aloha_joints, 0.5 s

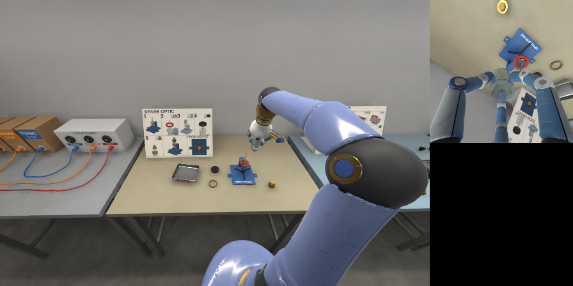R joints 53 16 58 91 -19 67 -88, 539 -58 1070, 24 -5 -97, -10 99 -8, 34, tips 0 -24 146, 22 13 146, -22 13 146. Torso joints 456. Base. Camera 26 149 1492, 78 -2 -63, -3 -100 0
[0.921, 0.288, 1.010, 1.591, -0.334, 1.162, -1.543, 0.24, 0.000, -0.024, 0.146, 0.022, 0.013, 0.146, -0.022, 0.013, 0.146, 0.456, 0.000, 0.000, 0.000]

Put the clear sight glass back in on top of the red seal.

[0.697, 0.483, 0.947, 1.495, -0.401, 1.363, -1.404, 0.14, 0.000, -0.012, 0.141, 0.007, 0.004, 0.139, -0.007, 0.005, 0.139, 0.456, 0.000, 0.000, 0.000]
